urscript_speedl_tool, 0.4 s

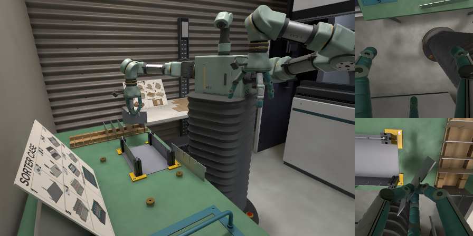R -242 299 1001, 0 100 0, -2 0 100, 0, tips 0 -8 147, 6 5 146, -5 5 146. L 260 152 658, 0 100 0, -79 0 61, 142, tips 0 82 147, 71 -41 147, -71 -41 147. Base. Camera 472, -1 32 95, 100 3 0

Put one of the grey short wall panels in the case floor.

speedl(in_tool([-0.018, -0.113, 0.005, -0.01, 0.00, -0.68]), a=5) # right
rq_move(235) # right
set_thumb([0.000, 0.000, 0.000]) # right
set_index([0.000, 0.000, 0.000]) # right
set_middle([0.000, 0.000, 0.000]) # right
speedl(in_tool([0.000, 0.000, 0.000, 0.00, 0.00, 0.00]), a=5) # left
rq_move(0) # left
set_thumb([0.000, 0.000, 0.000]) # left
set_index([0.000, 0.000, 0.000]) # left
set_middle([0.000, 0.000, 0.000]) # left
set_base([0.000, 0.000, 0.000])
